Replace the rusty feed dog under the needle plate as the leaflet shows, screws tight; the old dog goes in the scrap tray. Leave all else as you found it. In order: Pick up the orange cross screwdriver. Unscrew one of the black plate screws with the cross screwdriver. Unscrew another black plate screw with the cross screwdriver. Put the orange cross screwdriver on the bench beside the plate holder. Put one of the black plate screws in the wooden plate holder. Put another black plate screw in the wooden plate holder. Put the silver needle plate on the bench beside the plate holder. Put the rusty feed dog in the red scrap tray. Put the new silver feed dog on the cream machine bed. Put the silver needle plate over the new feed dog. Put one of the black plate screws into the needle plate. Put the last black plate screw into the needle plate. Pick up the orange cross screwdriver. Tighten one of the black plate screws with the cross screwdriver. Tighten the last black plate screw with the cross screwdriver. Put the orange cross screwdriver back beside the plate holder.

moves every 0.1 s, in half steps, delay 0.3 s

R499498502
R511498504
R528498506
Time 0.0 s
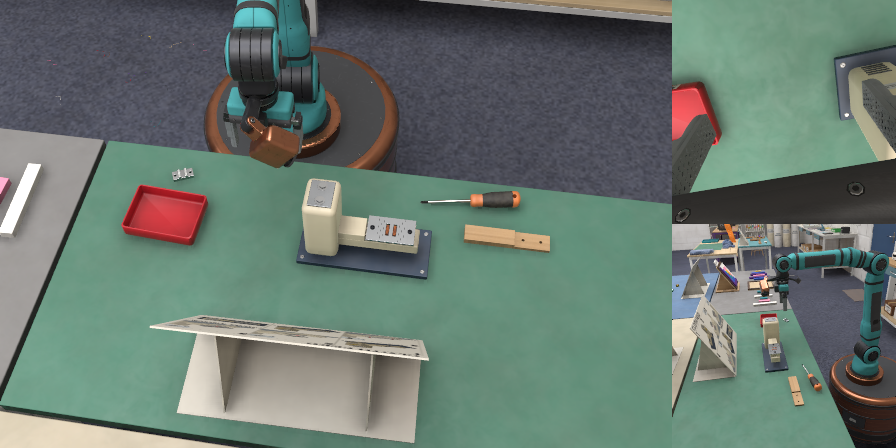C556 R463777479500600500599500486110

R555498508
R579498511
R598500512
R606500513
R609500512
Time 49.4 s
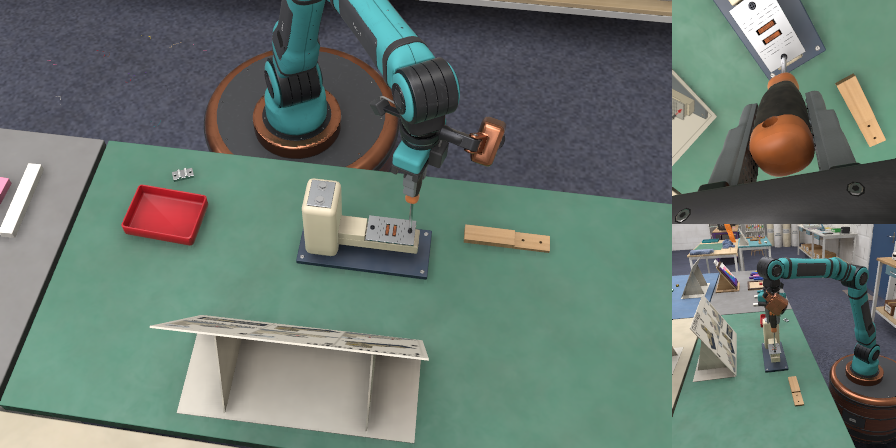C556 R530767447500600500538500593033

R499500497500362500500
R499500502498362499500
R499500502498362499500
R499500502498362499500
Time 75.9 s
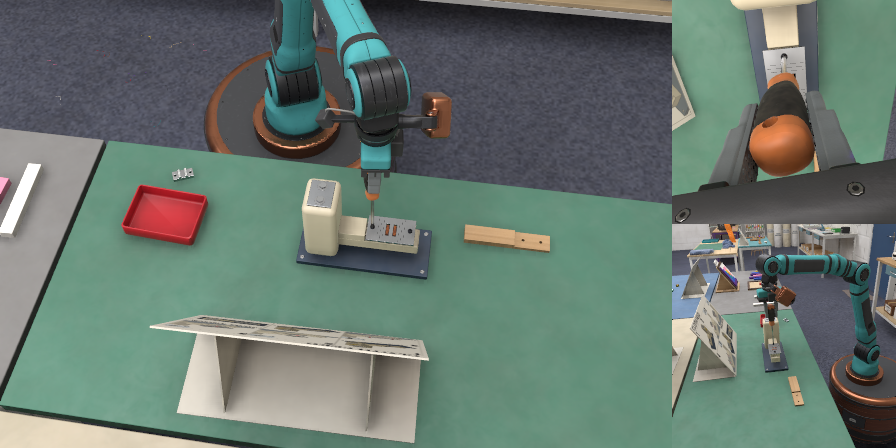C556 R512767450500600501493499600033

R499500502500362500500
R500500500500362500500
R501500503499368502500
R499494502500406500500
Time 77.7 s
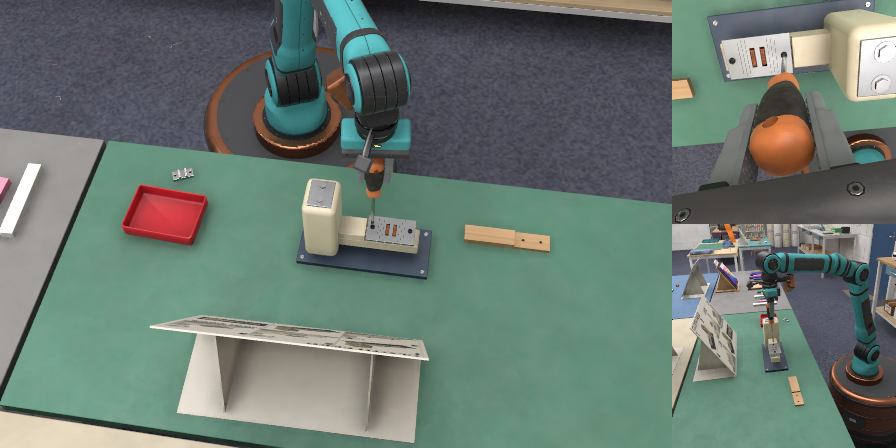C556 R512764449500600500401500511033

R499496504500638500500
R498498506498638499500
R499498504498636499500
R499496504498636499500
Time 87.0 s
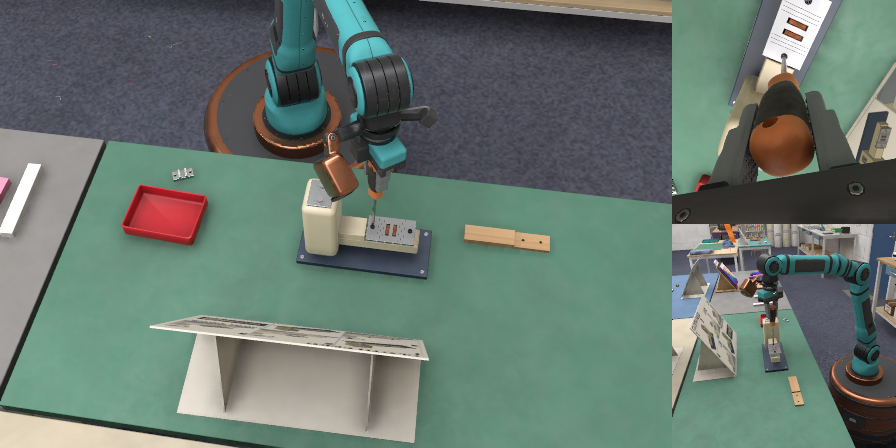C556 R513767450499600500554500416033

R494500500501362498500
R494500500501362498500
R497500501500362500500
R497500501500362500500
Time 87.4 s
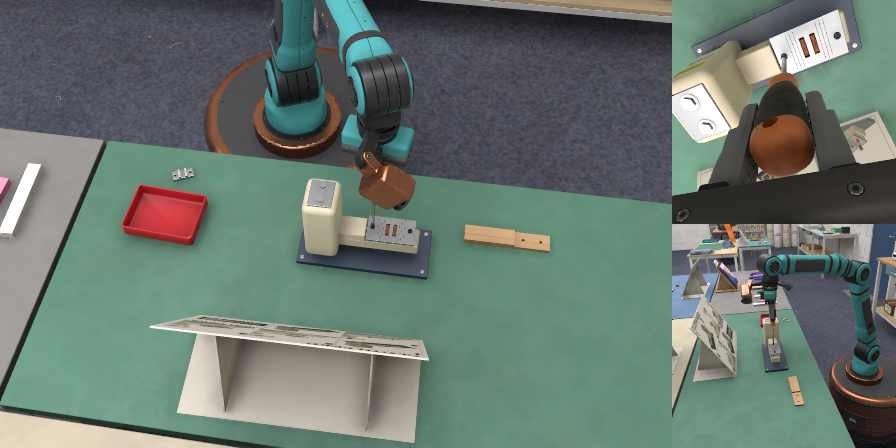C556 R513767450499600500598501478033

R498500499500362500500
R497500501500364500500
R496500499501364498500
R497500501500364500500
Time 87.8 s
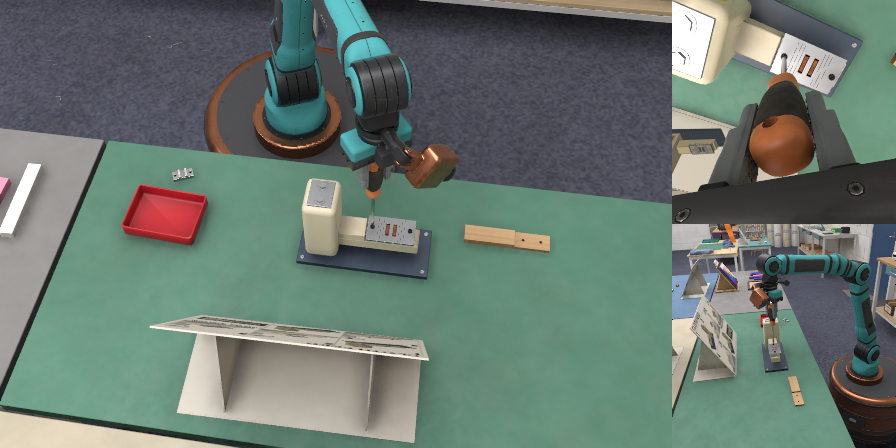C556 R512767450499600500584500554033

R497500501500362500500
R498500499500362500500
R500500500500362500500
R500500500500362500500
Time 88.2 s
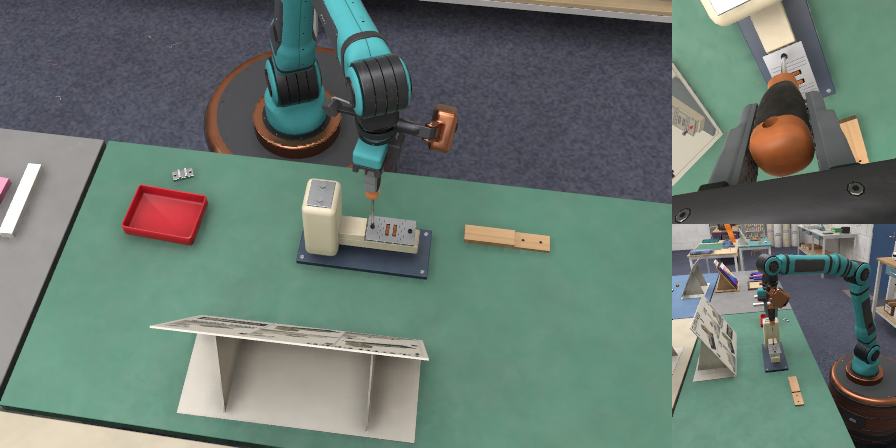C556 R512767450500600500512500599033

R500500500500362500500
R499500502500362500500
R499500502500362500500
R499500502500370500500
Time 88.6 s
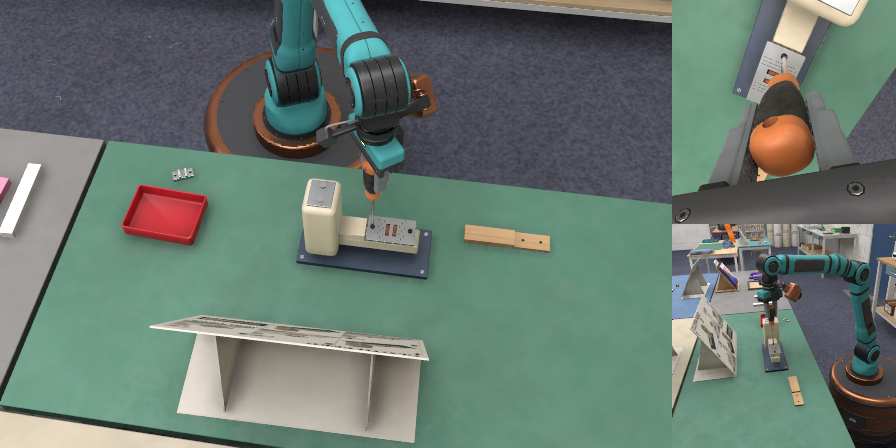C556 R512767450499600500446500584033

R499496502500406500500
R499490502
R499484502500482500500
R499478504
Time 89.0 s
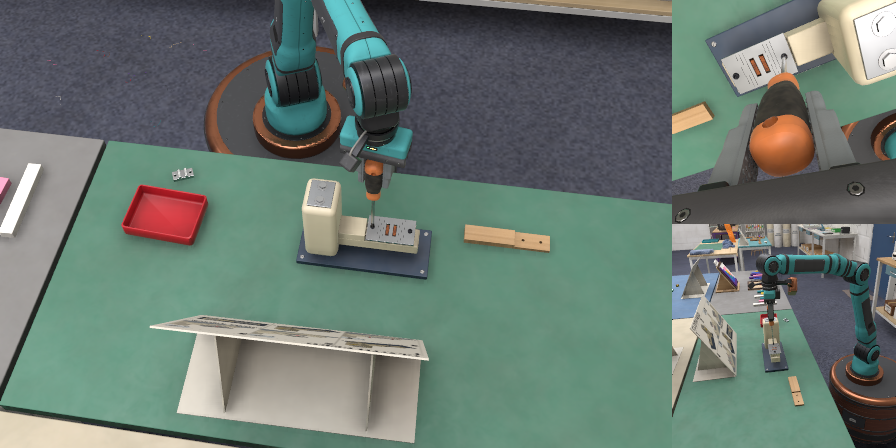C556 R512767449500600500401500514033

R497482503
hold
hold
hold
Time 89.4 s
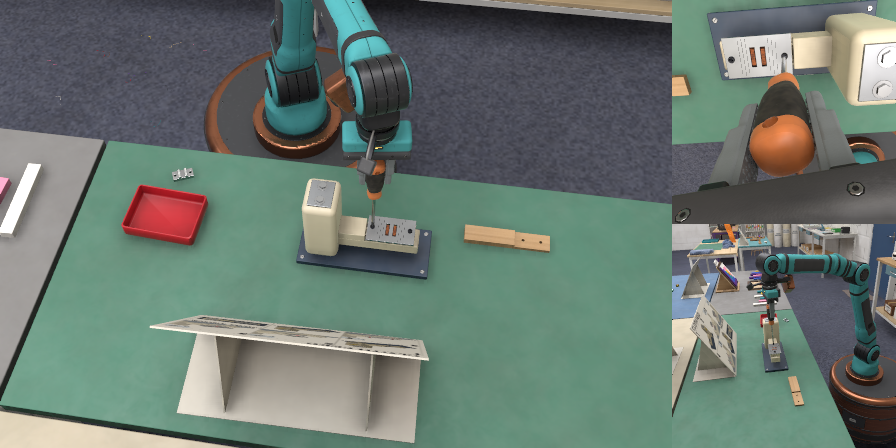C556 R513765449500600500400500500033

hold
R499496502500544500500
R499496502500588500500
R499496502500624500500
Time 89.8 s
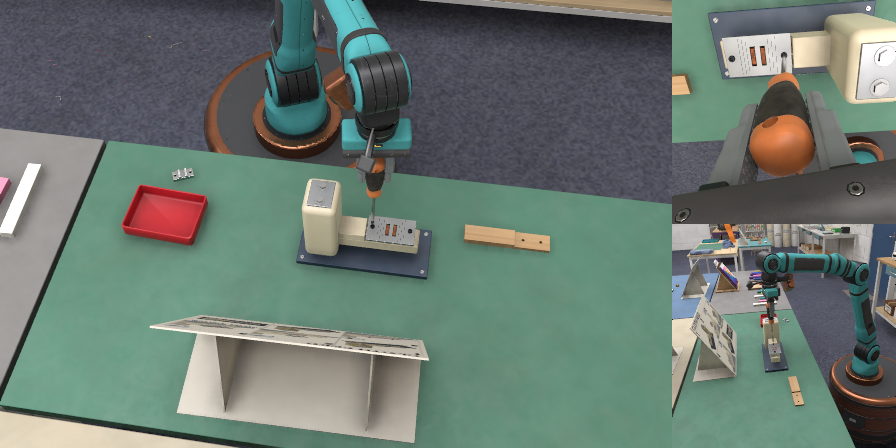C556 R512764449500600500400500500033

R497496503500634500500
R498496506498636499500
R496496505498636499500
R498496506498636499500
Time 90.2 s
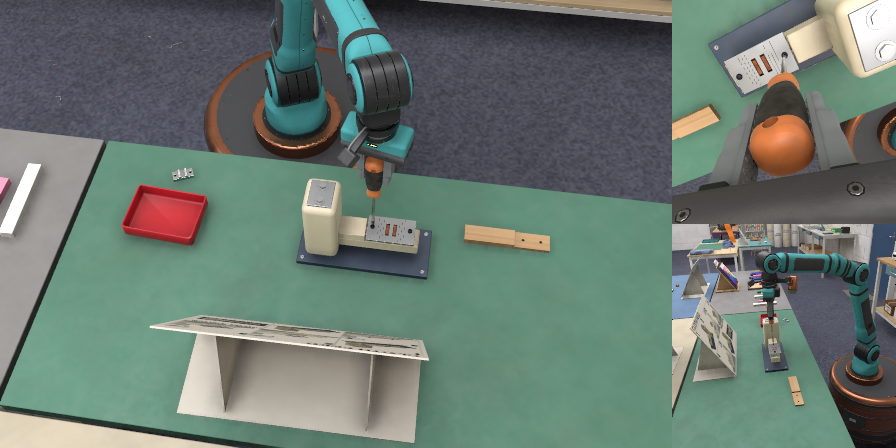C556 R512764449499600500411499545033

R494496504499636497500
R494498504499638497500
R499498504498638499500
R500496506498638499500
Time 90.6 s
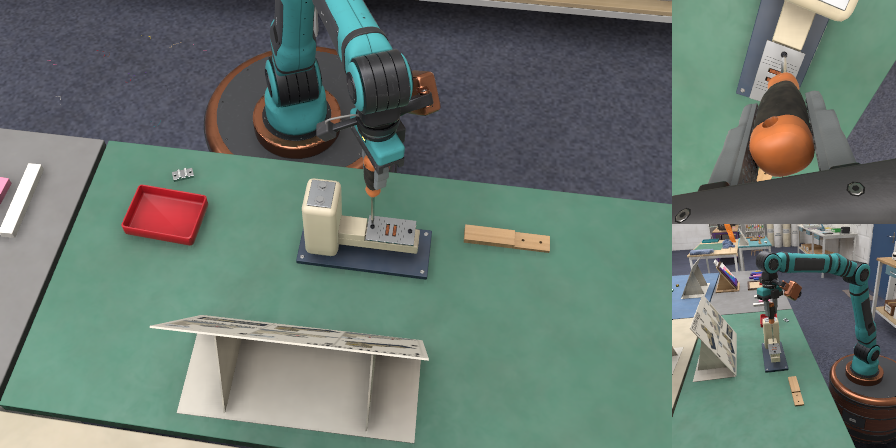C556 R512764450499600500468499595033

R501496503500636500500
R499496504498636499500
R499496504498638499500
R499498504498638499500
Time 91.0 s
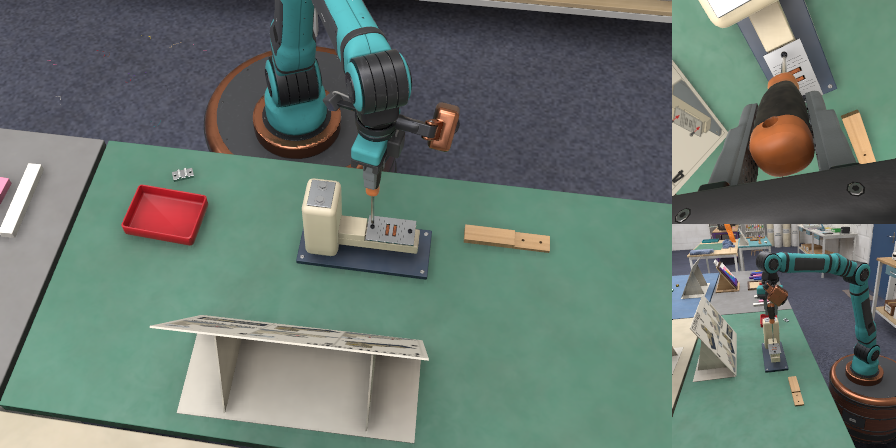C556 R512764450500600500545500589033

R499496502500638500500
R499496502500636500500
R499496502500636500500
R501496503499636502500
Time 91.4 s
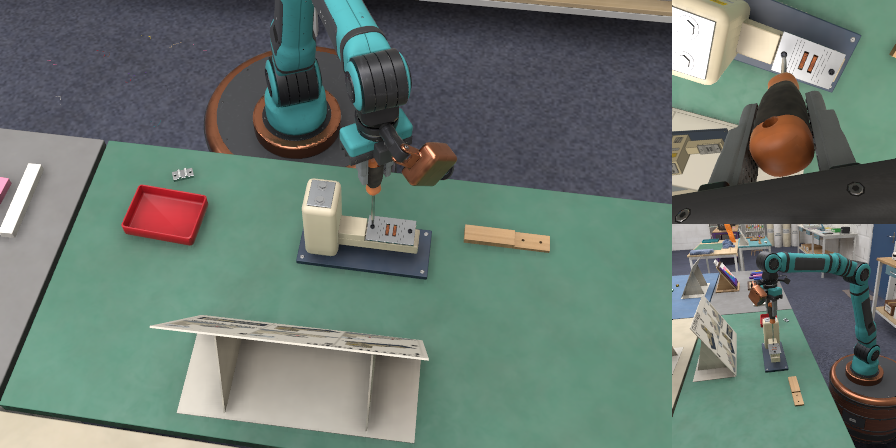C556 R512764450500600500595500531033

R501496503499638502500
R502498501499638502500
R499498502500638500500
R497496501500636500500
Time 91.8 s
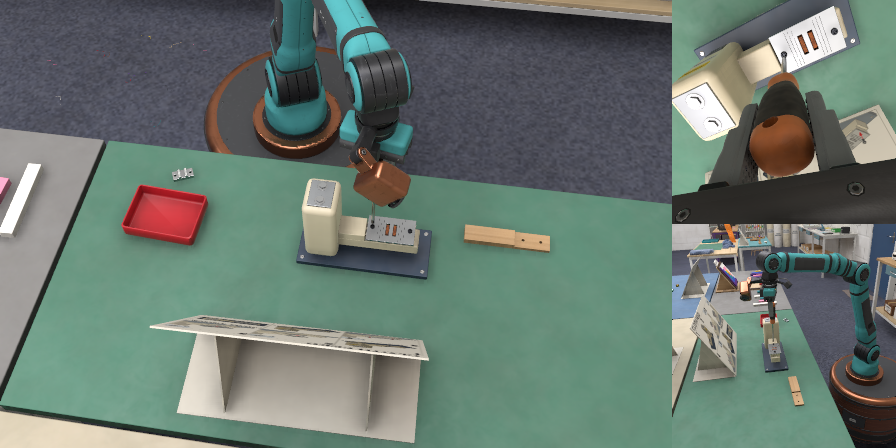C556 R513764450500600500590500455033

R497496501500630500500
R497502501500594500500
R499508502
R499512504
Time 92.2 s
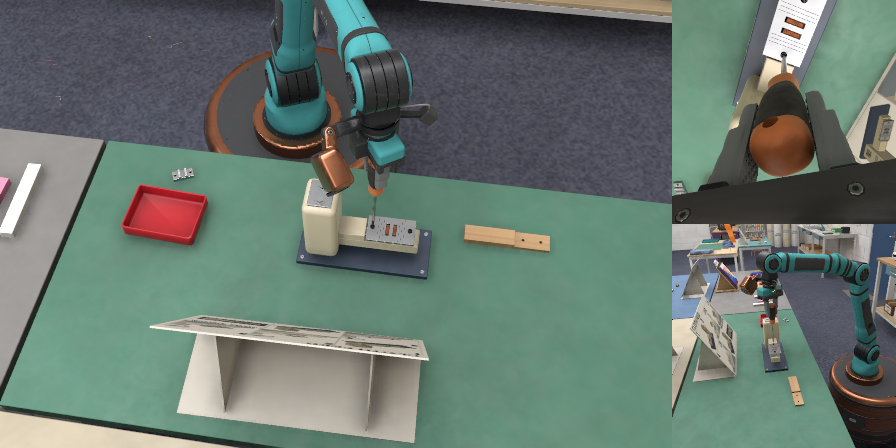C556 R513764450500600500532500405033

R499512504500496500500
R499508504500458500500
R499502504500416500500
R497500503500382500500
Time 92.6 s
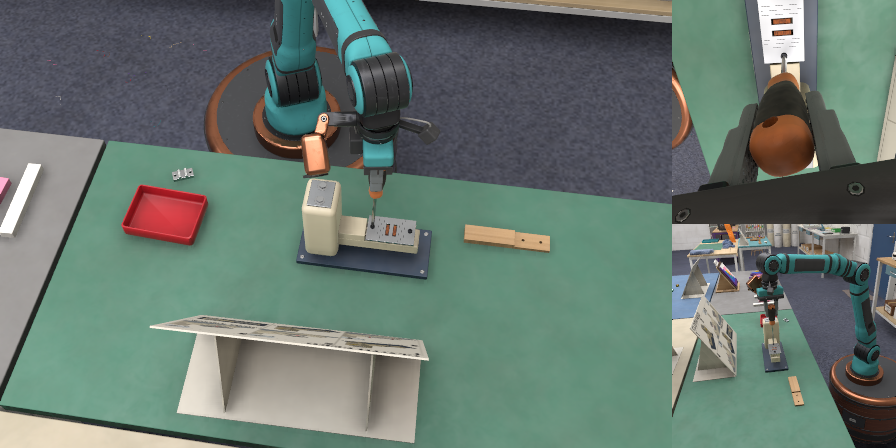C556 R513766450500600500501500400033

R497500503500368500500
R497500503500362500500
R497500503500362500500
R497500503500362500500
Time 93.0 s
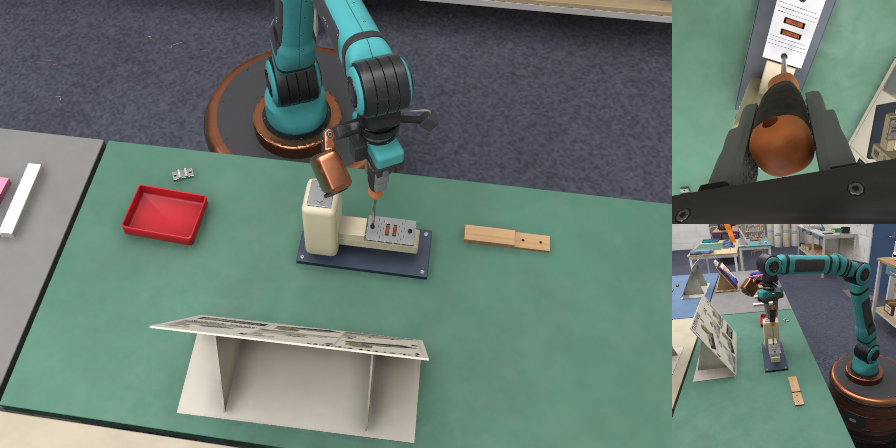C556 R513767450500600500545500411033

R497500503500362500500
R497500503500362500500
R497500503500362500500
R494500500501362498500
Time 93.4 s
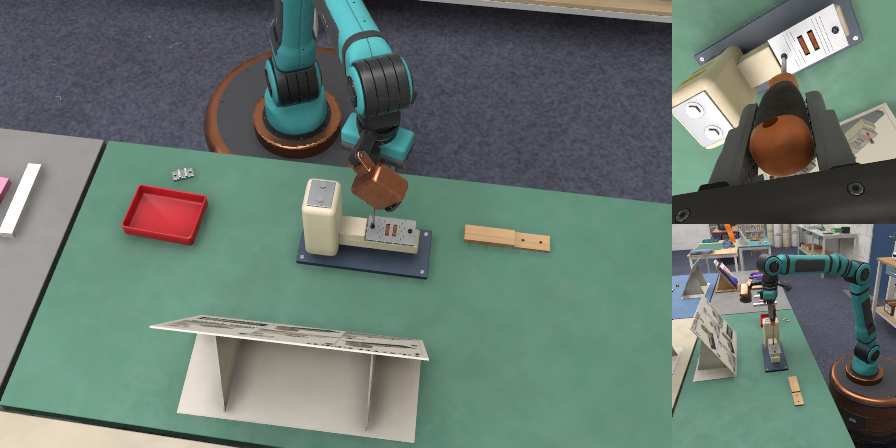C556 R513766450500600500598500478033

R493500502501362498500
R494500498503362499500
R497500501500362500500
R497500501500362500500
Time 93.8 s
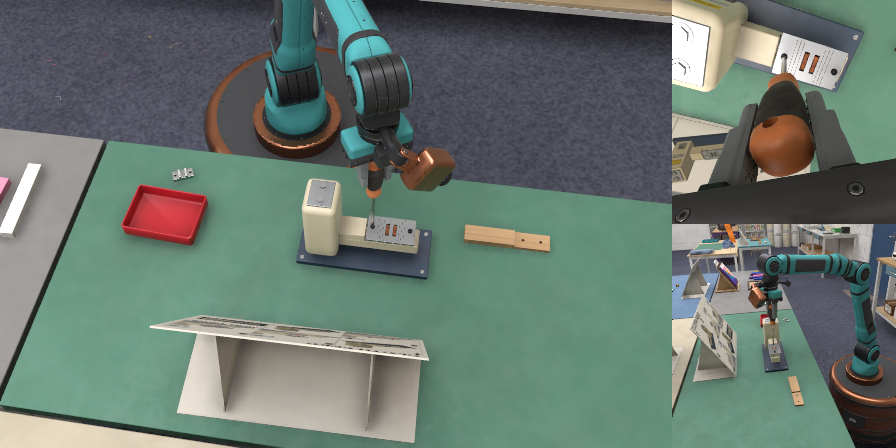C556 R512766450500600500589500545033

R497500501500362500500
R497500501500362500500
R499500497502362501500
R498500499500362500500
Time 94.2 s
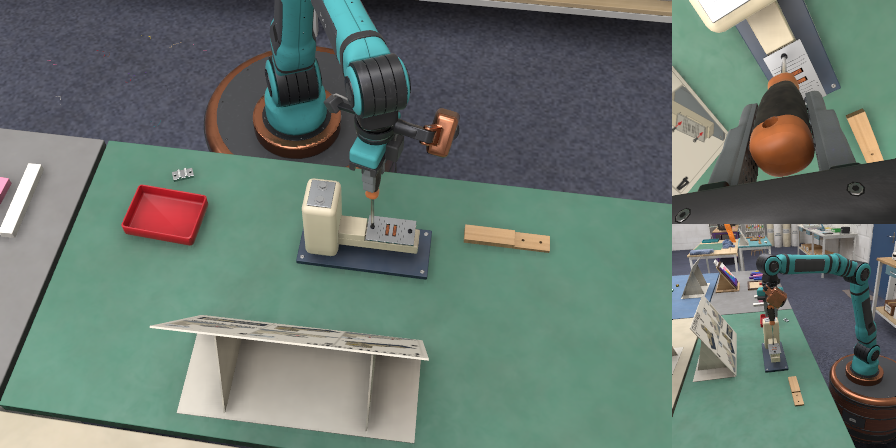C556 R512766450500600500522500598033

R500500500500362500500
R500500500500362500500
R501500503499362502500
R501500503499362502500
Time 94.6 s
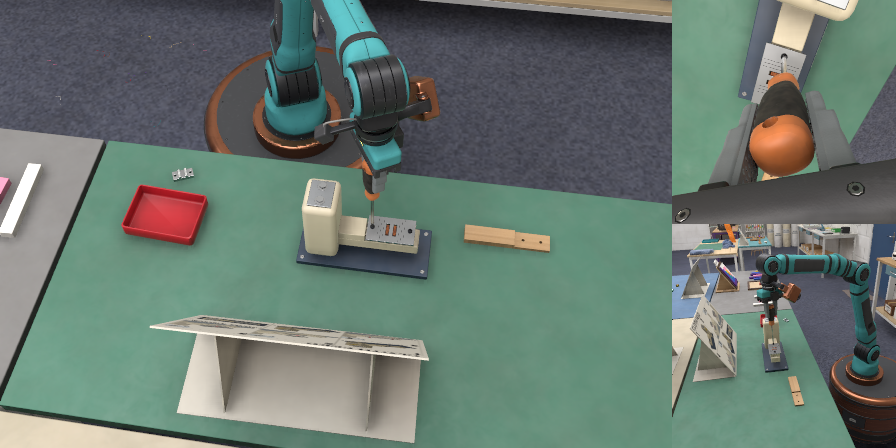C556 R512766449500600500455500589033

R499500502500370500500
R499498502500406500500
R499496502
R499494502
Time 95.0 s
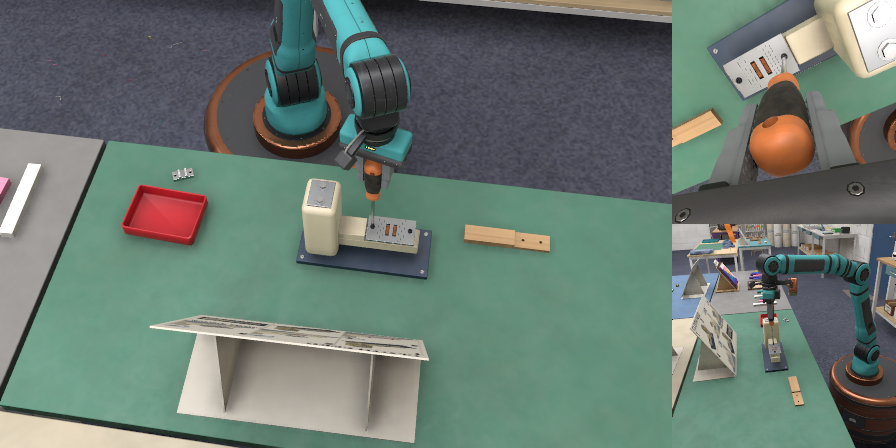C556 R512766449500600500402500522033

hold
R499490504
R499490504
R499488504
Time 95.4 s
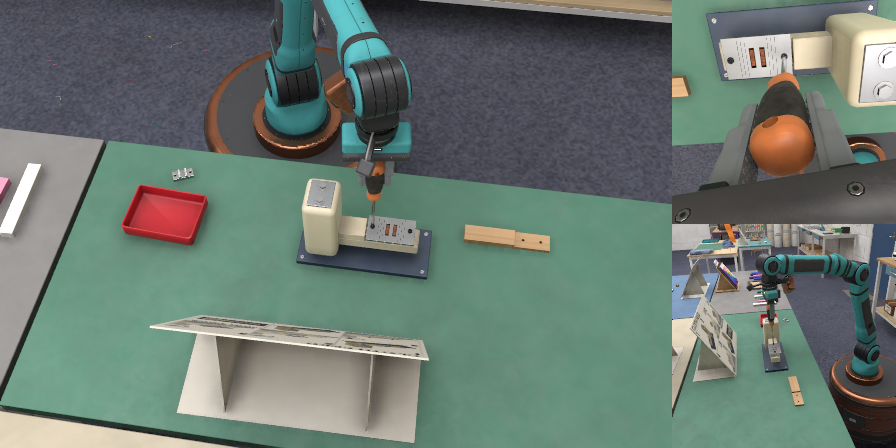C556 R512766449500600500400500500033

R497490501
R497490501
R497490501
hold
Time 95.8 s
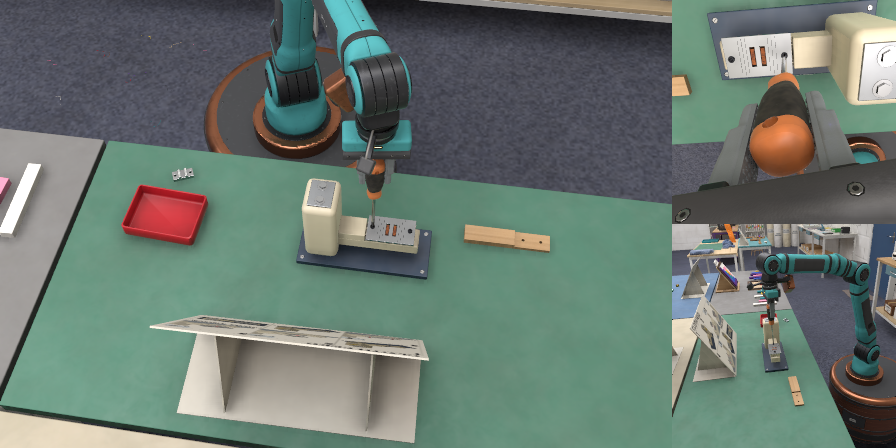C556 R512765449500600500400500500033

hold
hold
hold
R499496504500544500500
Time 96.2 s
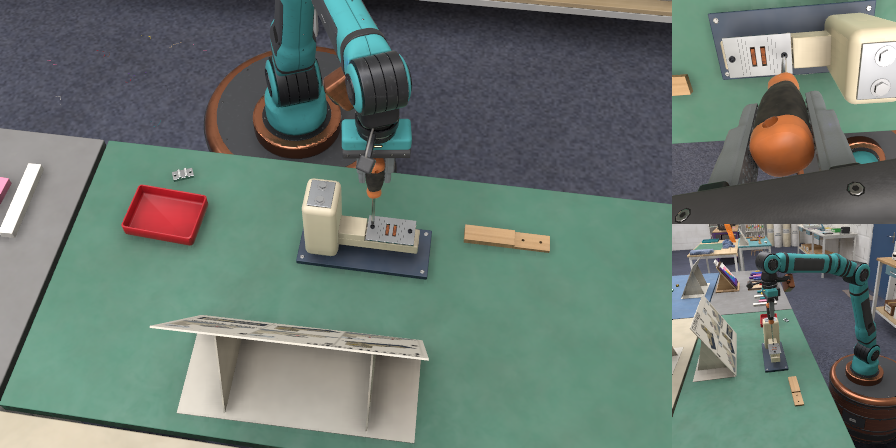C556 R512764449500600500400500500033

R497496503500586500500
R497496503500622500500
R497496503500632500500
R499498502500636500500
R498498506498638499500
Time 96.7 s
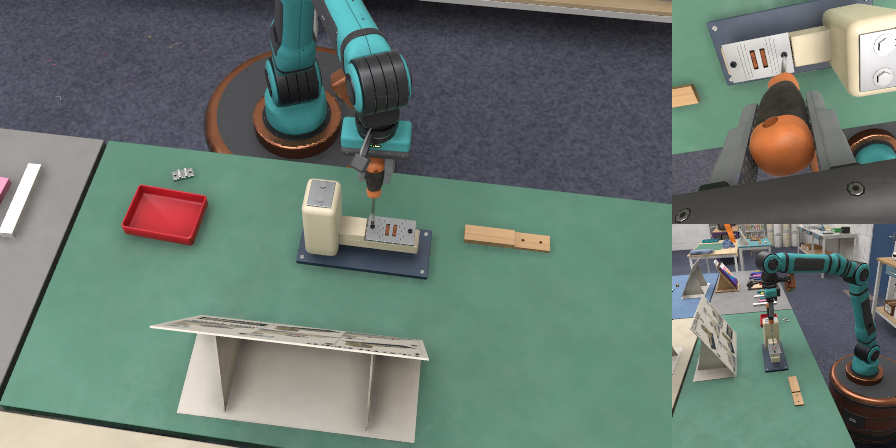C556 R512764449500600500402500519033

R499498504498638499500
R498496506498638499500
R496496505499636497500
R496496505499636497500
